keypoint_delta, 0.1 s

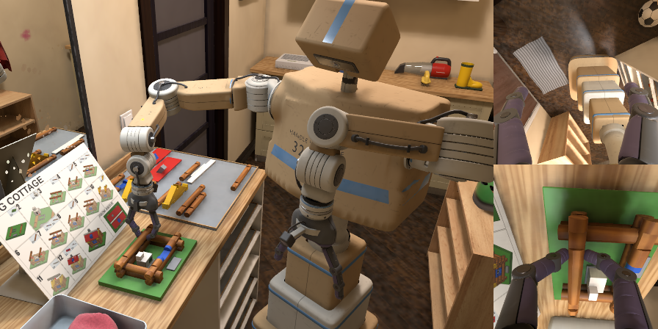R -289 778 976, -5 100 -8, 96 2 -28, 16, tips 0 -16 146, 0 17 146. L 138 568 606, 0 100 0, -72 0 69, 126, tips 0 75 146, 0 -74 147. Base. Camera 841, 1 48 88, 100 -3 0

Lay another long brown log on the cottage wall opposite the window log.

R501507500513500496485500504t500513494i500479491 L500500499500501500500501500 B500500500
